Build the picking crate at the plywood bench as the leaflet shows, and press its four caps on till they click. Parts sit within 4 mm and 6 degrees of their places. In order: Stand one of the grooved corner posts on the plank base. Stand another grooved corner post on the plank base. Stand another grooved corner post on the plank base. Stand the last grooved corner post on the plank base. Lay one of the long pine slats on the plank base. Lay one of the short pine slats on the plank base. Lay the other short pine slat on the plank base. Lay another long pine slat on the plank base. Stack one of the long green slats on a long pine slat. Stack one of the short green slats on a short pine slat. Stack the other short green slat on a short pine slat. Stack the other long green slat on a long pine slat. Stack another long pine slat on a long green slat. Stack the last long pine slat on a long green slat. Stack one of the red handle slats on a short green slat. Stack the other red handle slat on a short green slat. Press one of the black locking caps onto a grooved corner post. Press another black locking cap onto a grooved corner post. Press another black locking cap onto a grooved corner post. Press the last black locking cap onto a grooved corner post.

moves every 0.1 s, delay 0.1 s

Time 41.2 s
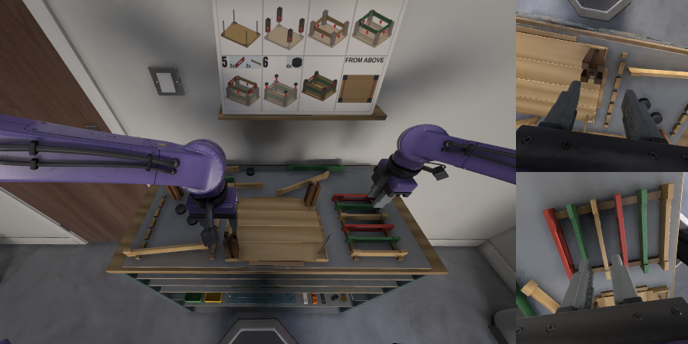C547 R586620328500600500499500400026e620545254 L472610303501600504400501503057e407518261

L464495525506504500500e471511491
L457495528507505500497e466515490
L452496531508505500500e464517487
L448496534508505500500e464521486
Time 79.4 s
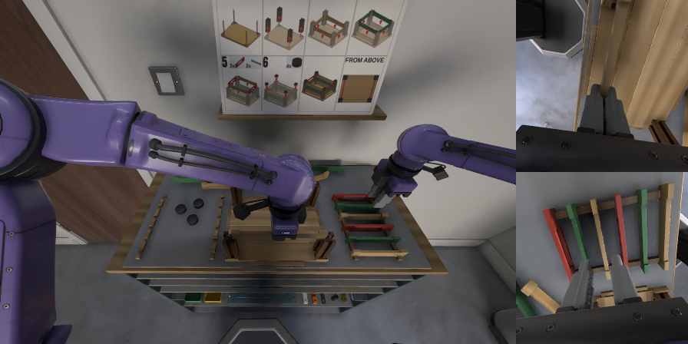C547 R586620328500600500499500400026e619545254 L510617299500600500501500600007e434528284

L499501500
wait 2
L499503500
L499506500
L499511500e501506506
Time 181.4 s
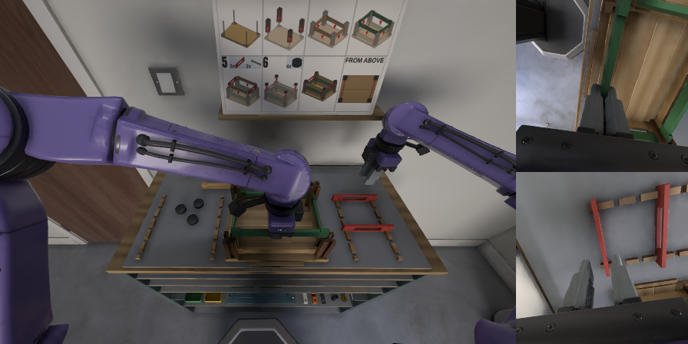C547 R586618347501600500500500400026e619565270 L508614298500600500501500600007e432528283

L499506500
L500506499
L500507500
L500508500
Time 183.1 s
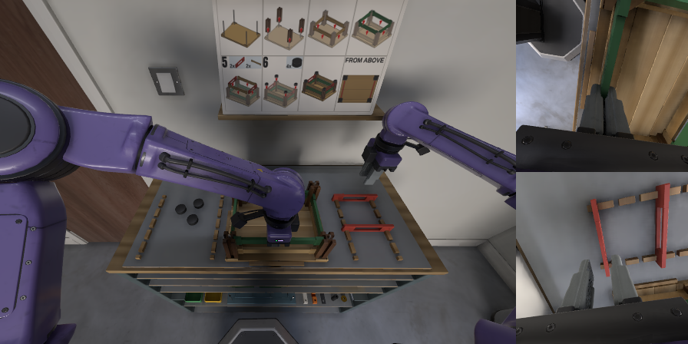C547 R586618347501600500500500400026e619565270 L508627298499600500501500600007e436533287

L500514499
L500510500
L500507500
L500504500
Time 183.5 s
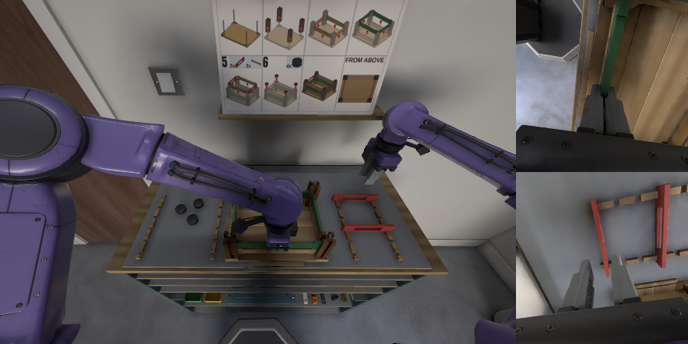C547 R586617347501600500500500400026e619565270 L508632299499600500501500600007e437534288

L500502500
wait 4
L499501500
hold
hold
L499501500500500500517
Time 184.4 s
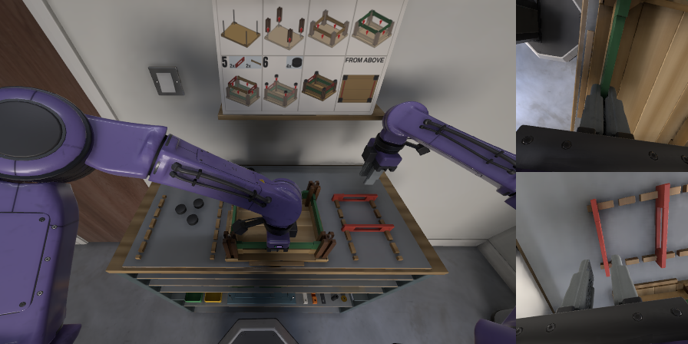C547 R586618347501600500500500400026e619565270 L508633299500600500501500600007e437534289

hold
hold
hold
L500498499
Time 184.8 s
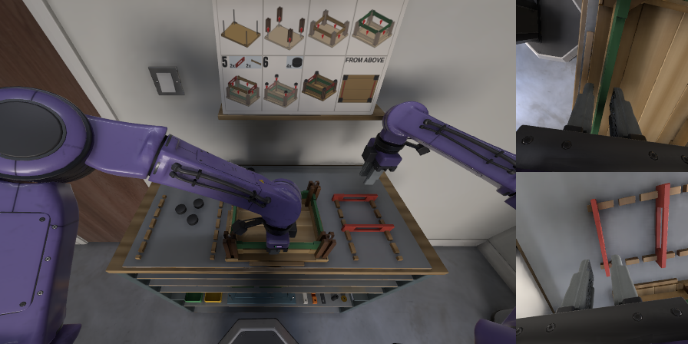C547 R586617347501600500500500400026e619565270 L508633299499600500501500600024e437534289

L500495499
L500488500
L500480500
L500474500
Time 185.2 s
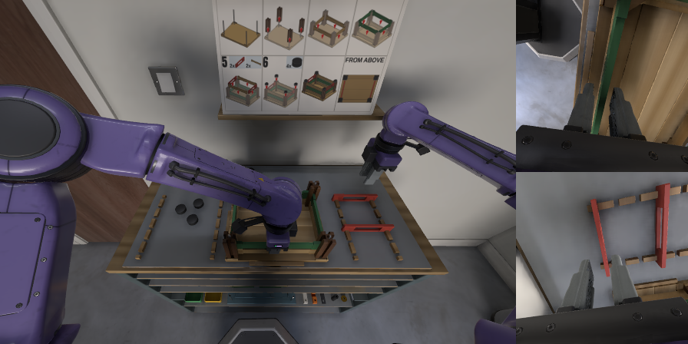C547 R586618347501600500500500400026e619565270 L508630298500600500501500600024e436533287

L501471500
L501473500
L500479500e492495496
L500487500e494498499
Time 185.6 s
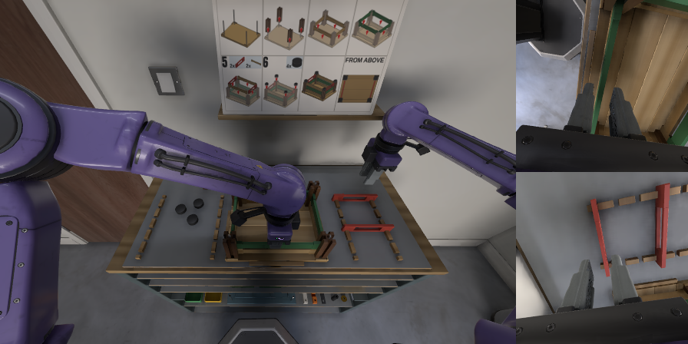C547 R586617347501600500500500400026e619565271 L508621299500600500501500600024e434530285

L500493500e496500500
Le499500500
hold
hold
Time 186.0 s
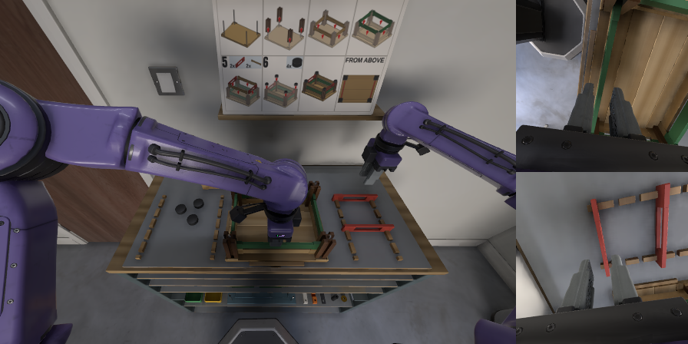C547 R586618347501600500500500400026e619565270 L508619299500600500501500600024e433530285

hold
L498499501500500499500
L495496503
L491493506500500498500
L488490509500500497504
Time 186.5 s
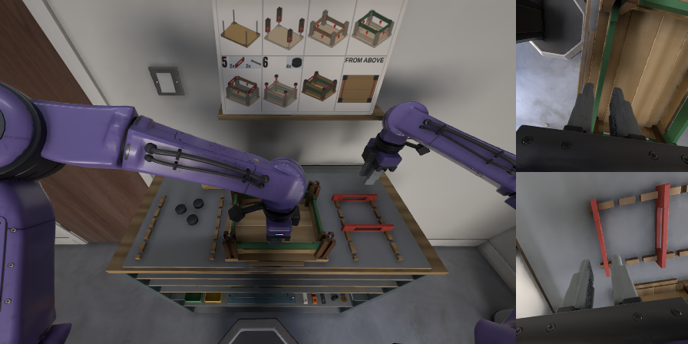C547 R586618347501600500500500400026e619565270 L507618299501600500501500600024e431530285

L482487513500500496500
L477484517500500495500
L472482522500500494500
L467481527500500493500
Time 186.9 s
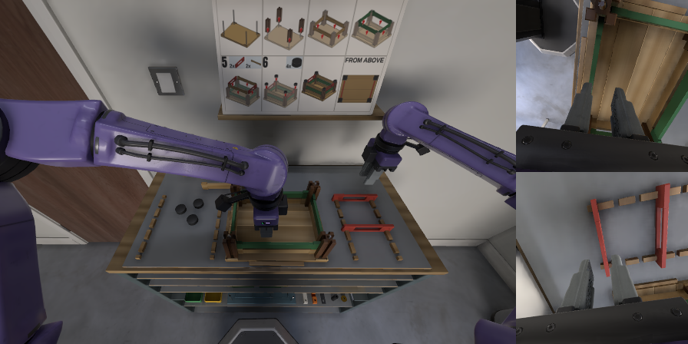C547 R586618347501600500500500400026e619565270 L500613305506600500501500600028e420530283

L462483533500500493500
L458485538500500492503e451519493
L455489542500500491500e453524494
L454492545500500491495e457526494
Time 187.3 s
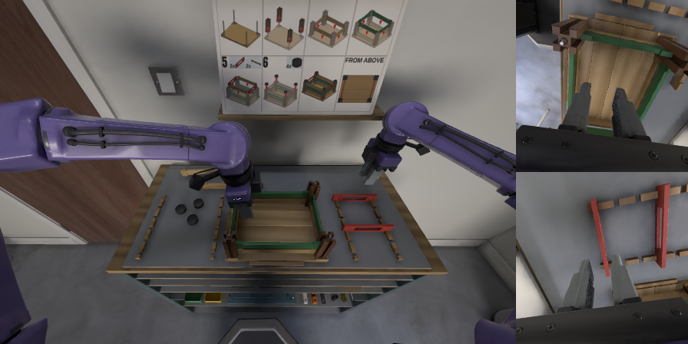C547 R586618347501600500500500400026e619565270 L487608317516599500502500600031e404535281

L454495547500500491500e463526494
L455498547500500491500e470526496
L457501548500500491500e476526499
L460503548500500492500e483525502
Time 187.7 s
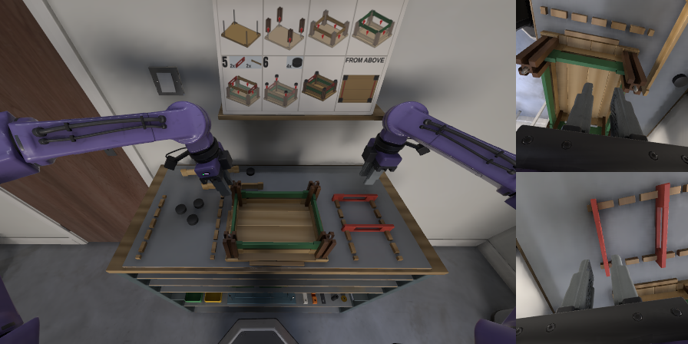C547 R586617347501600500500500400026e619565270 L472607332527596499502500600026e393544279

L464507546500499492500
L469510544500499493500
L477514539501500493500
L484517535501500494500
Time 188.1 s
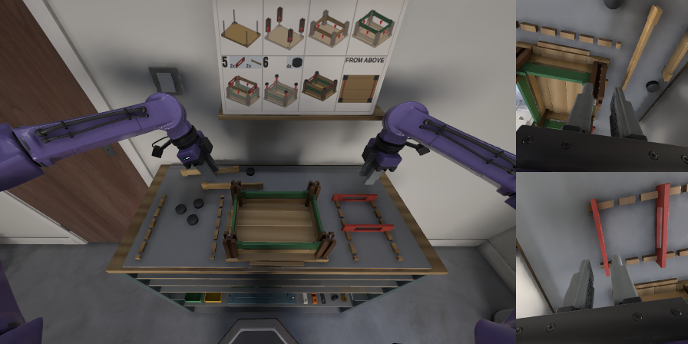C547 R586617347501600500500500400026e619565270 L461610347536593499502501600026e391552281

L493520529501500495500
L502523525
L510528522500499497500
L516532520
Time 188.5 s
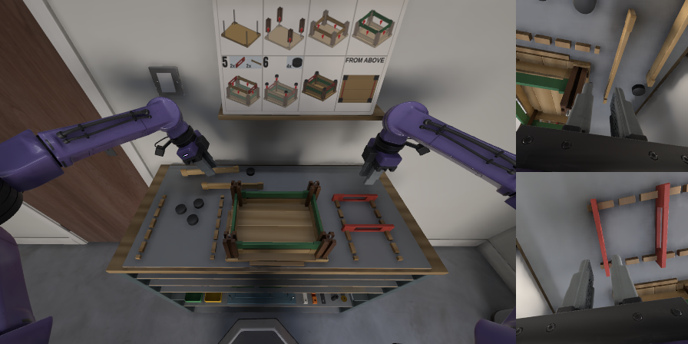C547 R586617347501600500500500400026e619565270 L460617357540592499502500600026e394557286

L518535516501500498500
L518536513501500498500
L517534508e512519512
L516532504e510518510
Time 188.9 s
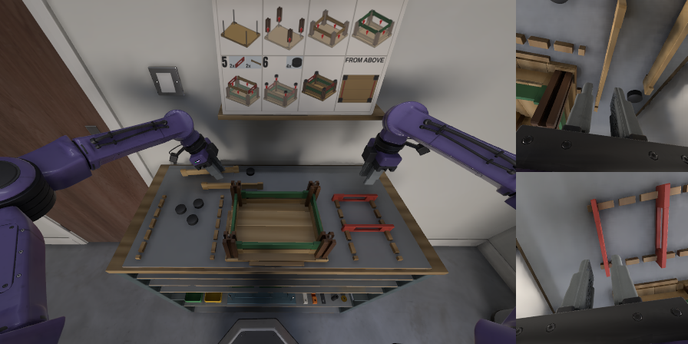C547 R586617347501600500500500400026e619565270 L465629362542591499502500600026e399563291

L515529501
L513528500
L512525500
L510523500
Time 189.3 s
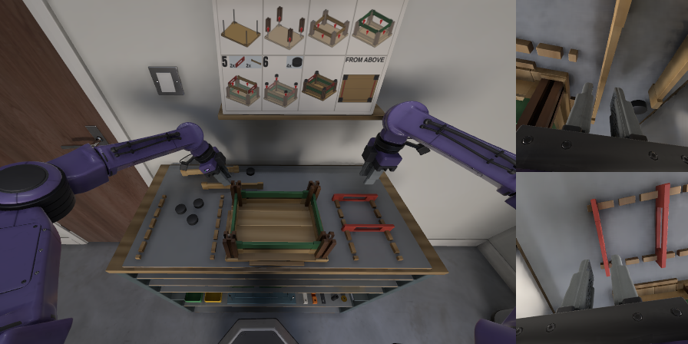C547 R586617347501600500500500400026e619565270 L470638362542591499502500600026e402567294

L508517500
L506512499
hold
hold
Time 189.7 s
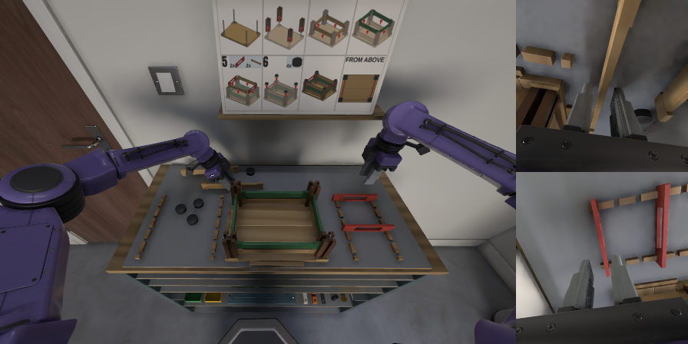C547 R586617347501600500500500400026e619565270 L472643362542591500501500600026e404569295

L500501500
hold
L500500500500500500474
hold
hold
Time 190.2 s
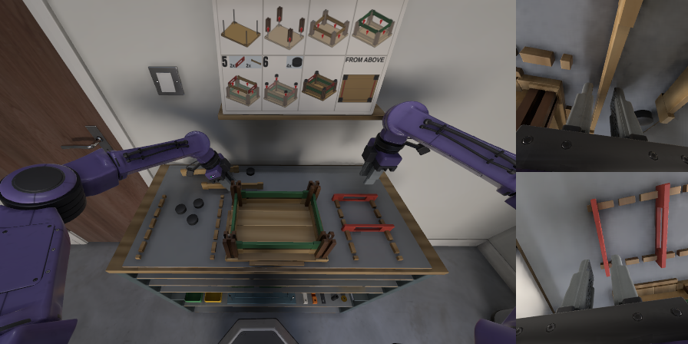C547 R586617347501600500500500400026e619565270 L472643362542591500501500600007e404569295

hold
L500500500
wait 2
L499497500
L499493500
L498486500
L496480500
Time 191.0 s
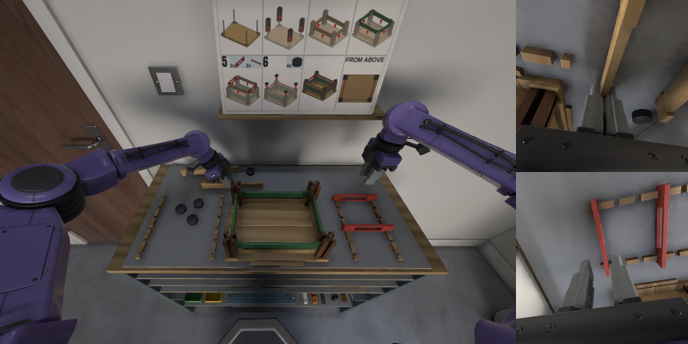C547 R586617347501600500500500400026e619565270 L472642362542591500501500600007e404568295

L493472499
L491466498
L489459495e488484490
L487455492
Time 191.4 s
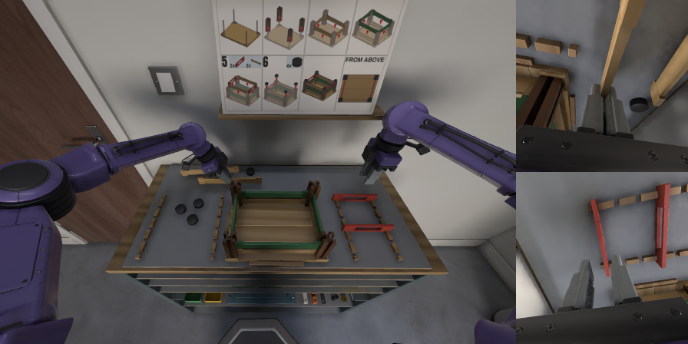C547 R586617347501600500500500400026e619565270 L469631361542591500501499600007e401563293

L486451488
L485450485
L488453482
L491459482
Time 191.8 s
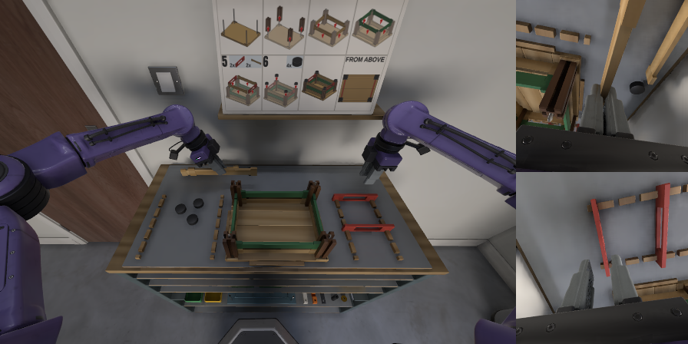C547 R586617347501600500500500400026e619565270 L465617358542591500501499600007e395556287

L498467482
L504475482
L513483481e496493494
L520489480
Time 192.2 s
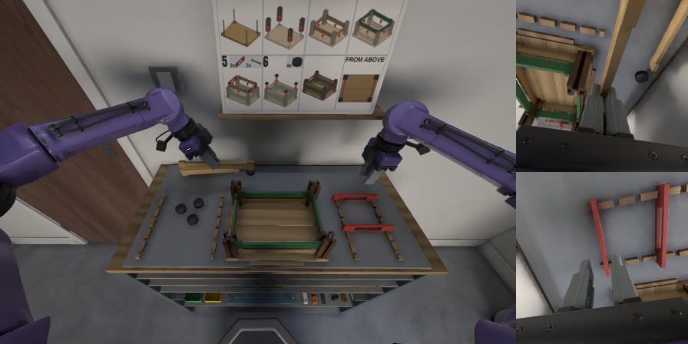C547 R586617347501600500500500400026e619565270 L465606352542591500501499600007e393551283

L529495480
L538498481
L548500483
L556501486
